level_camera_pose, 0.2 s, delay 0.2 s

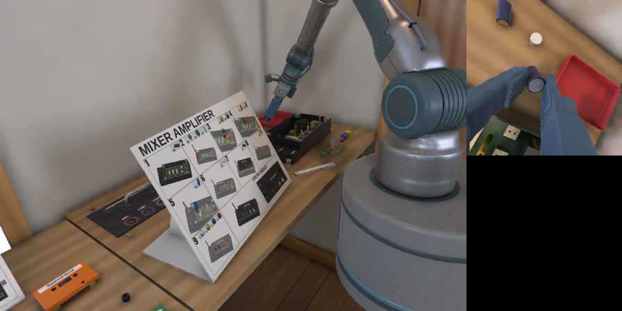R 128 396 1217, -39 88 28, 39 -12 91, 24. Base. Camera 1282, -3 43 90, 100 7 0
R532599554461588528539488591024 B500500500

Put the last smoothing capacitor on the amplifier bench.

R529611556456585529540490591021
